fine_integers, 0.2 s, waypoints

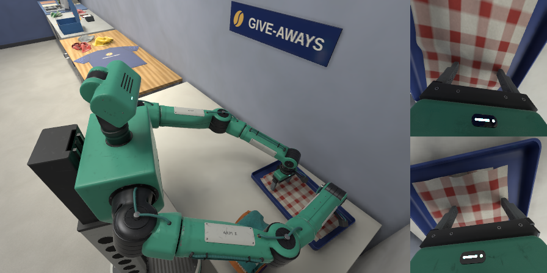R 786 -229 19, 0 0 -100, -97 -24 0, 106. L 732 -22 19, 1 0 -100, -97 -24 -1, 93. Base. Camera 191 -517 950, 19 70 -69, 96 -26 0
78569,-22948,1880,24683,-19414,2,10592,73197,-2245,1872,-24666,19392,-80,9314,0,0,0

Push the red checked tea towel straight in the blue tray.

78521,-22980,1825,24628,-19403,-26,10603,73202,-2259,1838,-24679,19396,-57,9311,2,-10,1
